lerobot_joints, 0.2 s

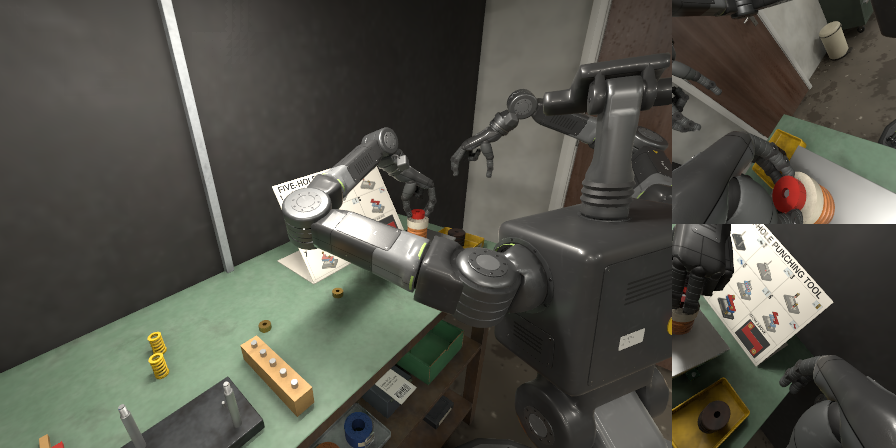R joints 117 44 -79 95 100 -76 10, 521 -138 238, 0 0 -100, 71 70 0, 78, tips 15 0 125, 24 93 125, 6 94 126, -10 40 66, -22 39 60. L joints 111 43 -81 98 124 -76 -36, 444 94 180, 0 0 -100, 8 100 0, 31, tips 14 -23 124, 24 -69 125, 6 -70 126, -10 -43 56, -22 -42 51. Torso joints 205. Base. Camera -298 551 553, 87 -26 -42, -31 -95 -7
{"right_j1.pos": 116.7, "right_j2.pos": 44.5, "right_j3.pos": -79.0, "right_j4.pos": 95.0, "right_j5.pos": 100.2, "right_j6.pos": -75.9, "right_j7.pos": 10.1, "right_grip.pos": 82, "right_thumb_x.pos": 14.9, "right_thumb_y.pos": -0.1, "right_thumb_z.pos": 124.6, "right_index_x.pos": 24.0, "right_index_y.pos": 92.8, "right_index_z.pos": 125.3, "right_middle_x.pos": 6.2, "right_middle_y.pos": 93.6, "right_middle_z.pos": 125.5, "right_ring_x.pos": -10.3, "right_ring_y.pos": 40.0, "right_ring_z.pos": 65.7, "right_little_x.pos": -21.7, "right_little_y.pos": 39.2, "right_little_z.pos": 59.5, "left_j1.pos": 110.9, "left_j2.pos": 43.0, "left_j3.pos": -81.4, "left_j4.pos": 98.2, "left_j5.pos": 124.3, "left_j6.pos": -76.0, "left_j7.pos": -36.3, "left_grip.pos": 32, "left_thumb_x.pos": 14.0, "left_thumb_y.pos": -23.2, "left_thumb_z.pos": 124.0, "left_index_x.pos": 24.2, "left_index_y.pos": -68.7, "left_index_z.pos": 125.3, "left_middle_x.pos": 6.2, "left_middle_y.pos": -69.6, "left_middle_z.pos": 125.7, "left_ring_x.pos": -9.9, "left_ring_y.pos": -42.7, "left_ring_z.pos": 56.0, "left_little_x.pos": -21.7, "left_little_y.pos": -41.8, "left_little_z.pos": 51.0, "t1.pos": 204.9, "forward.pos": 0.0, "left.pos": 0.0, "turn_left.pos": 0.0}

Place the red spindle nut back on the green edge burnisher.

{"right_j1.pos": 116.7, "right_j2.pos": 44.4, "right_j3.pos": -79.0, "right_j4.pos": 95.0, "right_j5.pos": 100.3, "right_j6.pos": -75.9, "right_j7.pos": 10.1, "right_grip.pos": 82, "right_thumb_x.pos": 14.9, "right_thumb_y.pos": 0.0, "right_thumb_z.pos": 124.7, "right_index_x.pos": 23.9, "right_index_y.pos": 92.9, "right_index_z.pos": 125.3, "right_middle_x.pos": 6.1, "right_middle_y.pos": 93.8, "right_middle_z.pos": 125.5, "right_ring_x.pos": -10.3, "right_ring_y.pos": 39.9, "right_ring_z.pos": 65.7, "right_little_x.pos": -21.4, "right_little_y.pos": 39.2, "right_little_z.pos": 59.6, "left_j1.pos": 116.3, "left_j2.pos": 47.5, "left_j3.pos": -86.3, "left_j4.pos": 107.6, "left_j5.pos": 113.9, "left_j6.pos": -66.3, "left_j7.pos": -10.1, "left_grip.pos": 35, "left_thumb_x.pos": 15.0, "left_thumb_y.pos": -21.2, "left_thumb_z.pos": 124.0, "left_index_x.pos": 23.2, "left_index_y.pos": -70.7, "left_index_z.pos": 125.2, "left_middle_x.pos": 6.2, "left_middle_y.pos": -70.6, "left_middle_z.pos": 125.7, "left_ring_x.pos": -10.0, "left_ring_y.pos": -43.0, "left_ring_z.pos": 55.8, "left_little_x.pos": -20.9, "left_little_y.pos": -41.5, "left_little_z.pos": 51.1, "t1.pos": 204.5, "forward.pos": 0.0, "left.pos": -0.1, "turn_left.pos": 0.0}
